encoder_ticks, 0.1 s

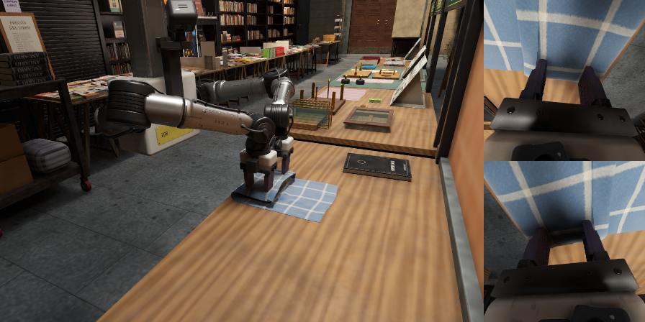R joints 114 30 -120 95 109 -71 -37, 554 -155 48, 1 0 -100, 100 6 1, 50. L joints 102 9 -103 81 103 -81 -16, 548 -28 49, 0 1 -100, -100 -6 0, 50. Torso joints 155. Camera 949 -854 472, -50 77 -40, 85 53 -3
3342,2391,679,3132,3291,1241,1630,50,3209,2151,877,2973,3223,1122,1862,50,155

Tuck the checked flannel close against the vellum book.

3338,2389,680,3126,3296,1235,1626,50,3204,2151,876,2974,3218,1125,1863,50,155
